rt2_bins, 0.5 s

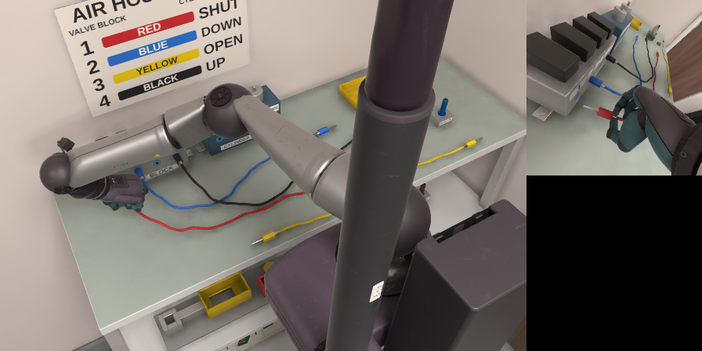R 564 302 38, 15 5 -99, -1 -100 -5, 0, tips 17 35 106, 19 55 108, 6 45 63, -10 43 56, -22 42 51. Base. Camera -266 365 964, 60 -30 -74, -47 -88 -3

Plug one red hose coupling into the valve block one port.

0 137 127 129 128 126 107 253 128 128 128 128 128 128 128 128 128 128 128 128 128 128 128 128 128 128
